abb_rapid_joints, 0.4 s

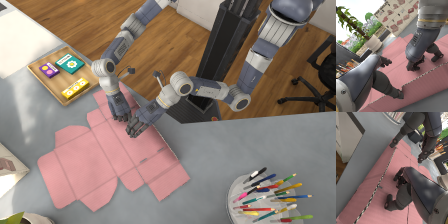R joints 29 44 -59 66 67 -69 -56, 539 -87 749, 0 0 -100, 28 96 1, 28, tips 16 17 107, 16 77 107, 6 44 74, -10 40 66, -21 39 60. L joints 8 24 -41 95 -2 -67 23, 546 22 826, 21 -5 -98, -95 23 -21, 96, tips 17 8 124, 21 -105 125, 4 -106 125, -13 -107 121, -28 -105 102. Torso joints 530. Base. Camera 807 282 1554, -45 -26 -86, -65 75 11
T_ROB_R: MoveAbsJ [29.5,44.4,-59.1,65.9,67.2,-69.5,-56.5], vmax, fine, tool0;
T_ROB_R: g_MoveTo 28.4;
T_ROB_R: Set_thumb [16.1,16.9,106.7];
T_ROB_R: Set_index [16.0,76.8,107.4];
T_ROB_R: Set_middle [5.9,43.8,74.5];
T_ROB_R: Set_ring [-9.7,40.1,66.4];
T_ROB_R: Set_little [-20.9,38.8,60.0];
T_ROB_L: MoveAbsJ [8.2,24.2,-40.8,94.9,-2.0,-67.0,23.2], vmax, fine, tool0;
T_ROB_L: g_MoveTo 96.0;
T_ROB_L: Set_thumb [16.6,8.5,124.1];
T_ROB_L: Set_index [21.0,-104.6,124.6];
T_ROB_L: Set_middle [4.1,-106.4,125.4];
T_ROB_L: Set_ring [-12.5,-106.9,121.2];
T_ROB_L: Set_little [-28.1,-104.7,102.0];
Set_torso [529.6];
Set_base [0.0,0.0,0.0];

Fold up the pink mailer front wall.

T_ROB_R: MoveAbsJ [29.1,44.0,-59.3,64.5,67.3,-69.0,-57.6], vmax, fine, tool0;
T_ROB_R: g_MoveTo 30.8;
T_ROB_R: Set_thumb [15.1,15.8,107.5];
T_ROB_R: Set_index [15.0,79.9,109.4];
T_ROB_R: Set_middle [5.9,43.8,74.6];
T_ROB_R: Set_little [-20.6,38.8,60.1];
T_ROB_L: MoveAbsJ [8.6,22.9,-40.7,97.3,0.2,-74.3,21.3], vmax, fine, tool0;
T_ROB_L: Set_thumb [15.0,8.8,124.1];
T_ROB_L: Set_index [21.1,-106.2,124.4];
T_ROB_L: Set_middle [4.1,-106.1,125.3];
Set_base [-0.1,0.1,0.0];
